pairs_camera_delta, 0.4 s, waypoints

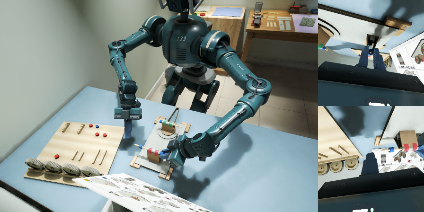R -135 128 779, -2 100 6, 99 3 -15, 0. L 19 196 724, -58 35 73, -40 66 -63, 14. Base. Camera 712, -9 -72 -69

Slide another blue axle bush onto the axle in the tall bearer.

R: position x=+7 y=+35 z=-1 rotation rx=-0.2 ry=+0.0 rz=+0.1 grip=+1 | L: position x=+0 y=+0 z=+1 rotation rx=+0.0 ry=+0.1 rz=+0.0 grip=-6 | base forward=+0 left=+0 turn_left=+0.0
